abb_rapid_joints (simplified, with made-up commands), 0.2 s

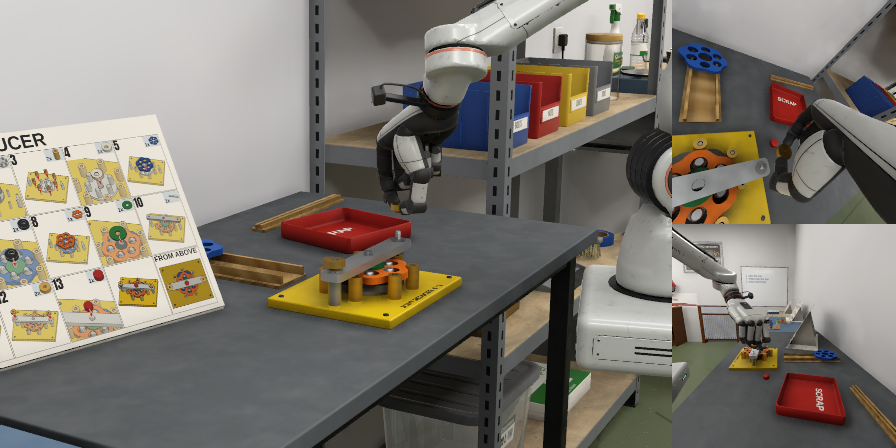R joints -18 -13 134 -62 65 81, 466 6 99, -1 0 -100, 56 -83 -1, 12, tips 25 43 154, 25 88 157, 9 64 88, -14 61 79, -31 59 72. Torso joints 450. Base. Camera 159 1693 501, 23 -94 -24, -97 -24 0
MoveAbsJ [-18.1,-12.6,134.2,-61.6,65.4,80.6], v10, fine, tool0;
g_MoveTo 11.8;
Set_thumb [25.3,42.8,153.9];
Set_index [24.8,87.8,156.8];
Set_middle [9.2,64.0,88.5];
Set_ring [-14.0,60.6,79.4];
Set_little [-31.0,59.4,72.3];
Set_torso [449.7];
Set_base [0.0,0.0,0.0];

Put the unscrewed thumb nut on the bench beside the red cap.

MoveAbsJ [-10.4,-11.7,136.7,-62.0,57.2,80.9], v300, fine, tool0;
g_MoveTo 0.0;
Set_thumb [25.2,49.8,151.9];
Set_index [26.2,79.4,153.3];
Set_middle [9.2,63.4,88.8];
Set_ring [-14.2,60.6,79.5];
Set_little [-30.3,59.0,72.9];
Set_base [0.1,0.1,0.0];
